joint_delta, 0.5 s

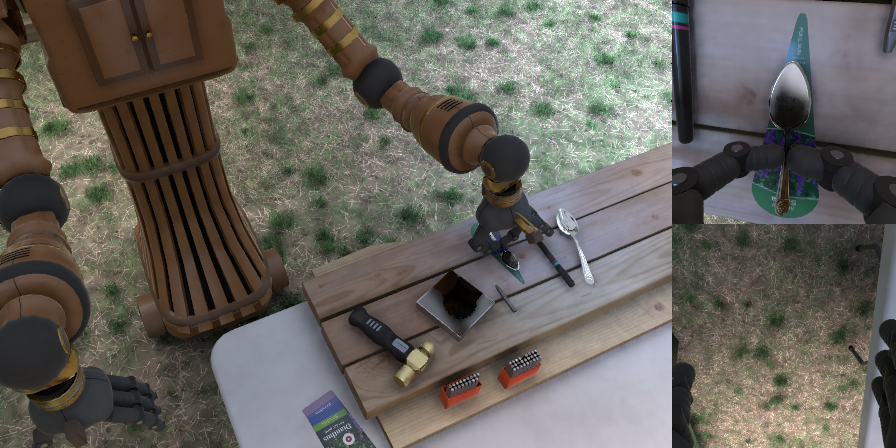R joints 54 0 62 0 -115 -90, 700 -236 913, 0 0 -100, 0 100 0, 126, tips 0 -75 145, 23 74 147, 0 74 147, -23 74 147. L joints 30 28 76 16 -101 81, 606 493 802, 8 16 -98, 0 -99 -16, 1, tips 0 11 129, 23 -92 137, 0 -7 131, -23 -92 137. Torso joints 705. Camera 1084 -63 1713, -56 26 -79, 41 91 0

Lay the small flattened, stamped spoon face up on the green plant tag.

L496497497498508500505t500504500i500500500m500497500r500500500
